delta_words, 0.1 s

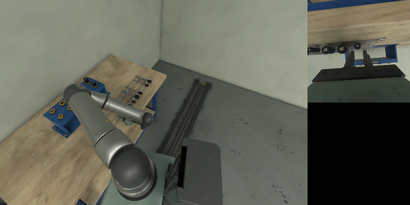R -210 777 481, -77 47 42, -48 -1 -88, 26. Base. Camera 827, 0 80 60, 100 0 0

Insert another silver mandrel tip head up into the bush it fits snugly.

R left 3 down 15 away 2 tipaway 0 B500500500
